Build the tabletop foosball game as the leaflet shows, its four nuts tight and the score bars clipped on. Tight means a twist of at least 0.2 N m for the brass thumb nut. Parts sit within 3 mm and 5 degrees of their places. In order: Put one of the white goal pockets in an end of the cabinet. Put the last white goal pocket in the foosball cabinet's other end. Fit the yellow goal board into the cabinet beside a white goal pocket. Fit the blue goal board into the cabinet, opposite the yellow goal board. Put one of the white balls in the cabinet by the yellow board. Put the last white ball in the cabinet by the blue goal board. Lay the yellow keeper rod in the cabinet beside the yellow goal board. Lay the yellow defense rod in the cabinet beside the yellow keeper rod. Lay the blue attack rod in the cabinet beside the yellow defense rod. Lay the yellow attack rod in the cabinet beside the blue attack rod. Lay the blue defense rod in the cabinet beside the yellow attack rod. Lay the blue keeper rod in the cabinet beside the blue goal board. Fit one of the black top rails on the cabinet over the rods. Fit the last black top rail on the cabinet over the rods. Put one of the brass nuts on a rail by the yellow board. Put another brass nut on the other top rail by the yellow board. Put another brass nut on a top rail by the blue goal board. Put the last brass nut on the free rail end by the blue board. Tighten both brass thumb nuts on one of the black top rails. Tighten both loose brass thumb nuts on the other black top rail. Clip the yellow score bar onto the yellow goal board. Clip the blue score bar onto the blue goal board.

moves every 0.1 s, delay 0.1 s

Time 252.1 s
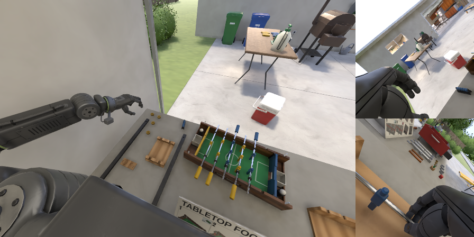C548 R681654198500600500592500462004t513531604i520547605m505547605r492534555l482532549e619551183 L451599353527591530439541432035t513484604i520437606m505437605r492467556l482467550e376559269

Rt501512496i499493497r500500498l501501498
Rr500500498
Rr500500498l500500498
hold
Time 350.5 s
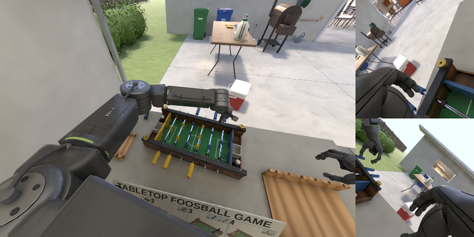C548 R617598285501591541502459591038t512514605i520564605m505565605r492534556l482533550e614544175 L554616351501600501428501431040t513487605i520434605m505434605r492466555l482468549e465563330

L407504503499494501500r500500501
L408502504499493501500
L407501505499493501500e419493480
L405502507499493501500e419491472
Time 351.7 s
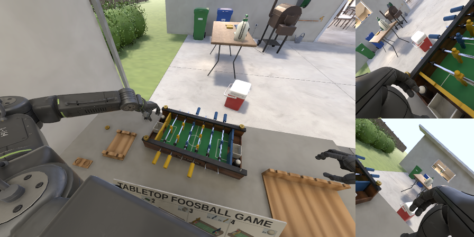C548 R618598285501591541502459591038t512514605i520564605m505565605r492534556l482533550e614545175 L464619360501600500445500417040t513487605i520434605m505434605r492466556l482468549e391558302

L409501508500493501500
L410502509500493500500
L409504510500493500500e485494466
L409503509500493500500e489496471
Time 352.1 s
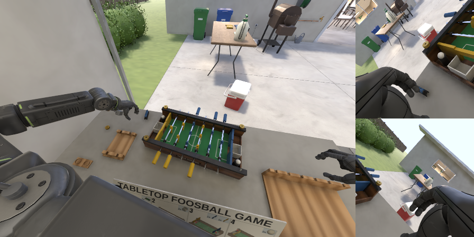C548 R618598285501591541502459591038t512514605i520564605m505565605r492534556l482533550e614545175 L434619363501600500451500413040t513487605i520434605m505434605r492466556l482468549e382555286

L409503507500494501500e491499476
Re500501499 L410505504500494501500e494501481
L415511503500494501500
L430524502501495501500
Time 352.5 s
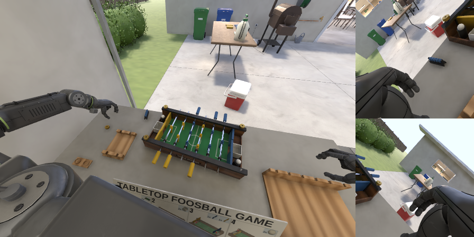C548 R618597285501591541502459591038t512514605i520564605m505565605r492534556l482533550e614545175 L405620366501600499457500410040t513487605i520434605m505434605r492466556l482468549e378553277

L448535502501496501500
L469539501
L484535501
L494523500
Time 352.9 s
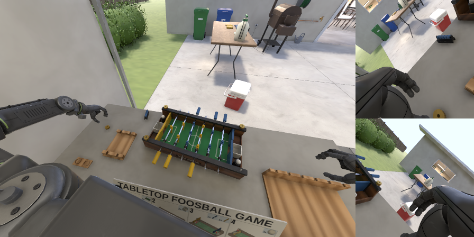C548 R618597285501591541502459591038t512514605i520564605m505565605r492534556l482533550e615545175 L389631366501600500461500408040t513487605i520434605m505434605r492466556l482468549e379555279

L498512499
hold
L500501499500500500500
hold
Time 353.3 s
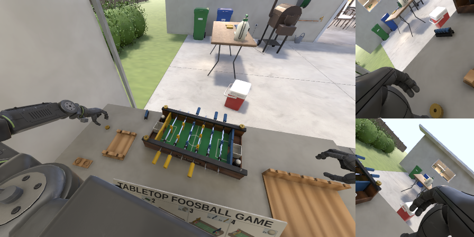C548 R618597285501591541502459591038t512514605i520564605m505565605r492534556l482533550e614545175 L388636367500600500461500408040t513487605i520434605m505434605r492466556l482468549e380556281

hold
L501500499
L501509498
L502519497
L502529498
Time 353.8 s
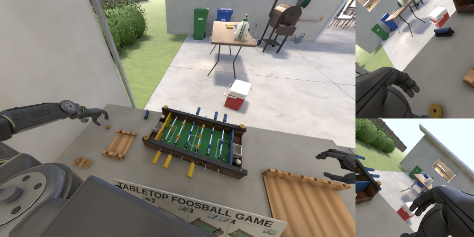C548 R618597285501591541502459591038t512514605i520564605m505565605r492534556l482533550e614545175 L388636367500600500461500408040t513487605i520434605m505434605r492466556l482468549e380556282

L502533499
L501531499
L499525499
L498516499
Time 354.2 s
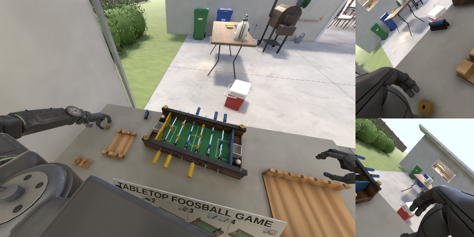C548 R618597285501591541502459591038t512514605i520564605m505565605r492534556l482533550e614545175 L389646366501600500461500408040t513487605i520434605m505434605r492466556l482468549e382558287

hold
hold
hold
hold
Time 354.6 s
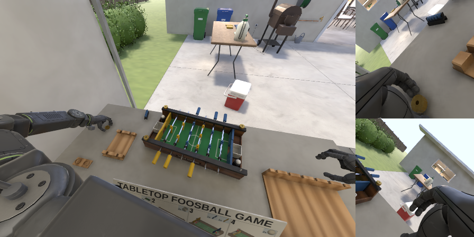C548 R618597285501591541502459591038t512514605i520564605m505565605r492534556l482533550e614545175 L388650366500600500461500408040t513487604i520434605m505434605r492466556l482468549e384559290

L501500498
L502500497
Lm501500500
L502500497t500501500
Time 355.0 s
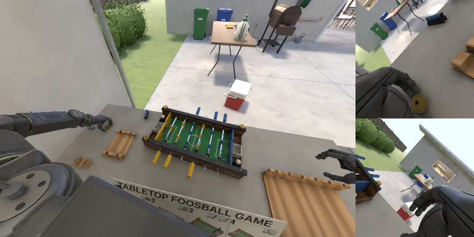C548 R618597285501591541502459591038t512514605i520564605m505565605r492534556l482533550e614545175 L388650366500600500461500408039t512486604i520434605m505434605r492466556l482468549e383559290

hold
hold
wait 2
L500499499t501495500i500505500m500505500
L500498498t501490500i500511500m499511500
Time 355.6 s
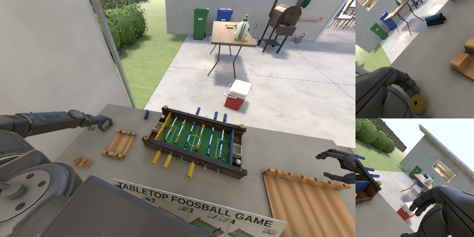C548 R618597285501591541502459591038t512514605i520564605m505565605r492534556l482533550e614545175 L388650366500600500461500408039t512486604i520434605m506435605r492466556l482468549e383559289

Lt502487498i500506499m499506499r500500499l501499500
Lt503474492i499512497m499511496r500500497l501499498
Lt504466484i498517494m499516493
L501498499t503471487
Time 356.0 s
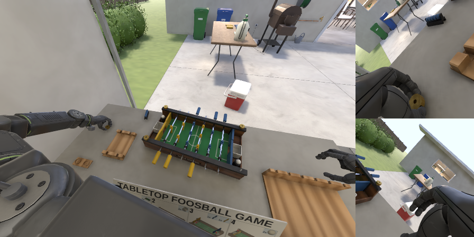C548 R618597285501591541502459591038t512514605i520564605m505565605r492534556l482533550e614545175 L389650365500600500461500408017t514473602i520444604m505442604r492466554l482467548e383559289

Lt502477490i498514496r500500498l500500498
L500497499t501483494i499509498m501512496r500500498
L500495499t500484494i499508498m501510497r500500498l500500498
L500493499t500485495i499506498m501508497r500500498l500500498
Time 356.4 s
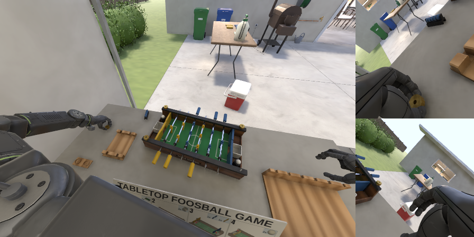C548 R618597285501591541502459591038t512514605i520564605m505565605r492534556l482533550e614545175 L389650365500600500461500408016t514473603i520445604m504444604r492466552l482467546e383559289

L500489499t499488496i499505498m500507497r499500498
L500486499t499491497i499504499m500506498r499500498l500499498
L499481499t499491497i500503499r500500498
L499478500r500499498
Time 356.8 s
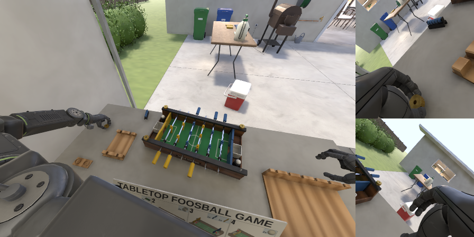C548 R618597285501591541502459591038t512514605i520564605m505565605r492534556l482533550e614545175 L389647365500600500461500408018t513474603i519445604m505443605r491466549l482466544e382558287

L499483500t500490497i500504499l500499499
Lt501487497i499506499m500509497
L500496499t501487496i499507499r500499499
Lt501486496
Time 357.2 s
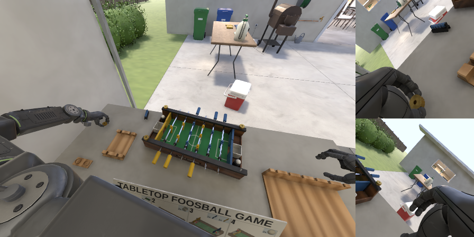C548 R618597285501591541502459591038t512514605i520564605m505565605r492534556l482533550e614545175 L388642366500600500461500408017t513474604i520445605m505443605r492465548l482465543e381557284

Lt501487496i499506499r500499499
Lt500488497i499505499
L500499499t500489497i499504499m500507498
Lt500491497i499503499m500506498
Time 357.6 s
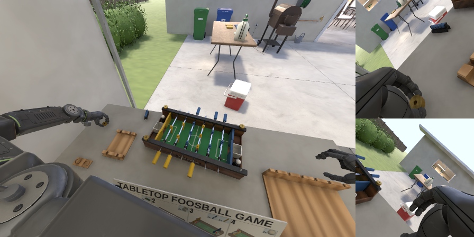C548 R618597285501591541502459591038t512514605i520564605m505565605r492534556l482533550e614545175 L388642366500600500461500408017t513475604i520446605m505444605r492464547l482465543e381557284

R500497499e500496501 L500496499t500492498e500497500
R500492499e500491501 L500491499t500493498i500502499m500505498e500492500
R500485499e500484500 L500485499e500485500
R500479498e500479500 L500478499e500480500
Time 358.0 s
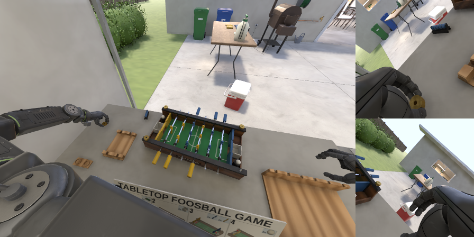C548 R618597285501591541502459591038t512514605i520564605m505565605r492534556l482533550e614545175 L388641366500600500461500408018t513475604i520445605m505444605r492464547l482465543e381557284

R500473498e500475499 L500472499e500475499
R500467499e499470499 L500466499t501491497i499503499m500506498e499471497
R500466499e499470499 L500466499t501490497i499504499e499471498
R500470499e500471500 L500470499e499472499
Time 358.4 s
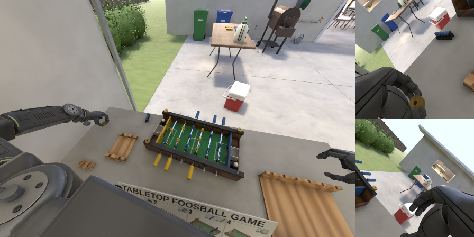C548 R618596285501591541502459591038t512514605i520564605m505565605r492534556l482533550e614546175 L388640366500600500461500408018t513475604i520445605m505444605r492464547l482465543e381558283

R500472499e500473500 L500472499m500507498e500474500
R500473499e500473500 L500472499t500489497e500473500
R501474499e500473500 L500473499e500473500
R501474498e500474500 L500474499e500474500
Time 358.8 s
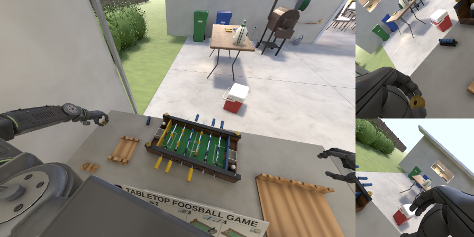C548 R618595285501591541502459591038t512514605i520564605m505565605r492534556l482533550e614545175 L388640366500600500461500408018t513475604i519445605m505444605r492464547l482465543e380557283

R500475498e500475500 L500474499t500490497e500475501
R500473499e500474500 L500473499e500474500
R500474499e500474500 L500473499e500473500
R500474499e500474500 L500474499e500474500
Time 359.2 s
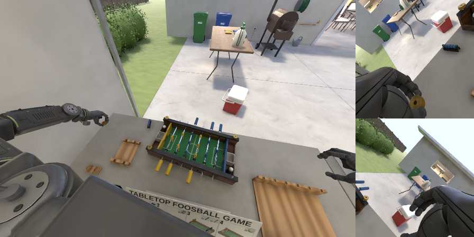C548 R618596285501591541502459591038t512514605i520564605m505565605r492534556l482533550e614545175 L388640366500600500461500408018t513475604i519445605m505444605r492464547l482465543e380557283

R500476499e500475500 L500475499e500475500
R500476499e500476500 L501475499e500476500
R500477499e500477500 L500476499e500477500
R500477498e500478500 L500476499e500478500
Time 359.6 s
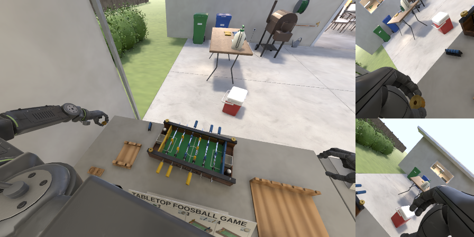C548 R618595285501591541502459591038t512514605i520564605m505565605r492534556l482533550e614544175 L388640366500600500461500408018t513475604i519445605m505444605r492464547l482465543e380556283

R500477498e500477500 L500476499e500477500
R500475498e500476500 L500475499e500476500
R500474499e500474500 L500474498e500474500
R500474499e500474500 L500473499e500474500
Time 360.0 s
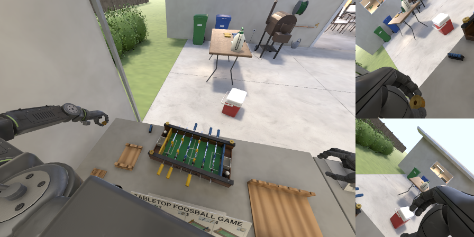C548 R618596285501591541502459591038t512514605i520564605m505565605r492534556l482533550e614545175 L388640366500600500461500408018t513475604i519445605m505444605r492464547l482465543e380557283

R500475499e500475500 L500474499e500475500
R501478498e500477500 L500477499e500477501
R501483498e501480501 L500483499e501479503
Le502485503
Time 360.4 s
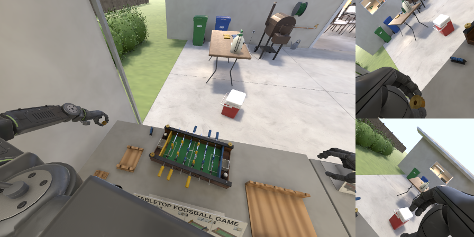C548 R618596285501591541502459591038t512514605i520564605m505565605r492534556l482533550e614544175 L388640366500600500461500408018t513475604i519445605m505444605r492464547l482465543e380557283

R500496499 Lt500491498
hold
hold
Li500503500m500506498
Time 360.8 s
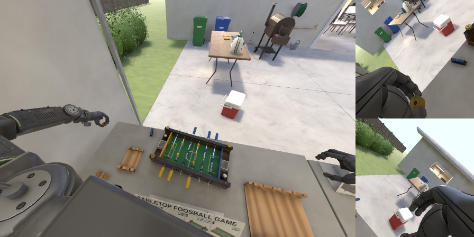C548 R618598285501591541502459591038t512514605i520564605m505565605r492534556l482533550e614544175 L388642366500600500461500408018t513475604i519446605m505444605r492464547l482465543e381557284

Lt501491498
Lt500492498i500502500m500505498
L508499496500502500500t500493498
L524501491500505500500t500495499i500501500m500504499
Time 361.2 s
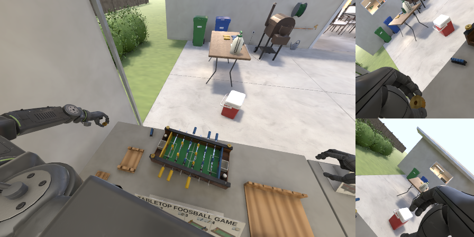C548 R618597285501591541502459591038t512514605i520564605m505565605r492534556l482533550e615544175 L388642366500600500461500408018t513475604i520446605m505444605r492464547l482465543e381557284

L543503483500510500500t500496499m500503499r500500501l500500501
L559506475500515500500i500500499r500500502l500501502
L571507468500518500500t500496499r500501502
L579508465500520500500r500501502
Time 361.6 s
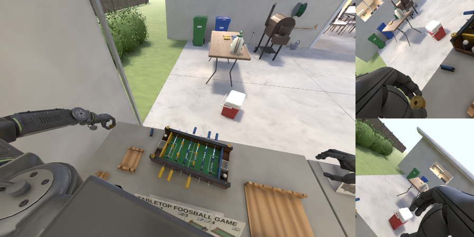C548 R618597285501591541502459591038t512514605i520564605m505565605r492534556l482533550e615544175 L402643360500600500451500413019t513476604i520445605m505443605r492464548l482466544e380556282

L584508464500521499500t500493498i499502499m500505498
L588507464500521499500t501489496i499505499m500507497r500500499
L589506464500521499500t501486496i499506499m500508497l501499499
L588505464500521499500t501485496i499506499m500509497r500499498
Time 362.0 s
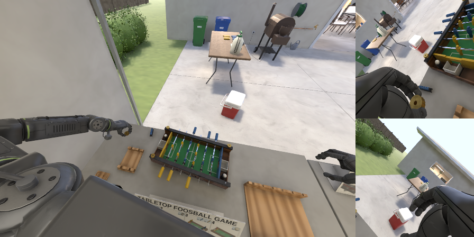C548 R618597285501591541502459591038t512514605i520564605m505565605r492534556l482533550e614544175 L428646349499600500432500426018t513475604i520445605m505444605r492465549l482466545e381556284

L586505465500521499500t501485495i499506498
L584507464500521499500l500500499e520517535
L583508463500521500500t500488496i499505498m500507497e525519539
L583508464500521500500t500490497i500504499
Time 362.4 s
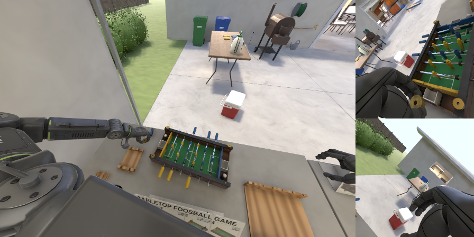C548 R618597285501591541502459591038t512514605i520564605m505565605r492534556l482533550e614544175 L456649338500600500417500444017t513474604i520446605m505444605r492464548l482465543e385560292

L584507464500521500500
L584506466500520499500t500488496m500508497
L583505466500520499500
L582505465500520499500i499504499e558528541
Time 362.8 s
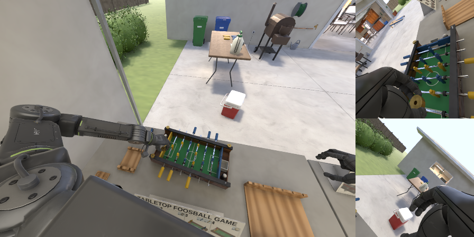C548 R618597285501591541502459591038t512514605i520564605m505565605r492534556l482533550e614544175 L483651327499600500406499465017t513475604i520446605m505444605r492464547l482465543e396568306

L582505464500521499500e566526539
L582505463500521499500e572523536
L583505463500521499500t500487496i499505499
L585505463500521499500
